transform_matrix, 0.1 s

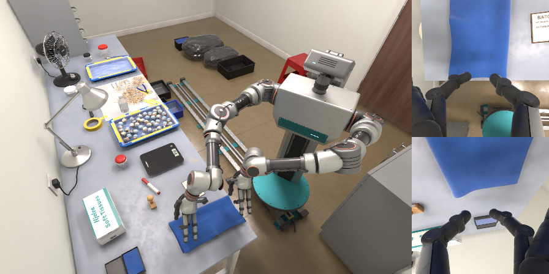R 866 -262 101, 48 -13 -87, 44 89 11, 29, tips 0 -25 145, 23 103 129, 0 22 147, -23 102 129. L 632 -126 102, 39 -12 -91, -52 -84 -12, 29, tips 0 24 145, 23 -103 129, 0 -23 146, -23 -102 130. Base. Camera 1160 79 1084, -57 -39 -72, -56 83 0
right matrix: -0.762 0.440 0.476 0.866 0.433 0.892 -0.130 -0.262 -0.481 0.107 -0.870 0.101; gripper: 0.029; thumb: 0.000 -0.025 0.145; index: 0.023 0.103 0.129; middle: 0.000 0.022 0.147; ring: -0.023 0.102 0.129
left matrix: 0.757 -0.523 0.392 0.632 -0.523 -0.844 -0.118 -0.126 0.392 -0.115 -0.913 0.102; gripper: 0.029; thumb: 0.000 0.024 0.145; index: 0.023 -0.103 0.129; middle: 0.000 -0.023 0.146; ring: -0.023 -0.102 0.130
base: 0.000 0.000 0.000

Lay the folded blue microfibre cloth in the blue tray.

right matrix: -0.762 0.440 0.475 0.866 0.434 0.892 -0.131 -0.264 -0.481 0.106 -0.870 0.099; gripper: 0.030; middle: 0.000 0.023 0.147
left matrix: 0.761 -0.525 0.381 0.631 -0.524 -0.844 -0.116 -0.128 0.382 -0.111 -0.917 0.099; index: 0.023 -0.102 0.128; ring: -0.023 -0.103 0.129
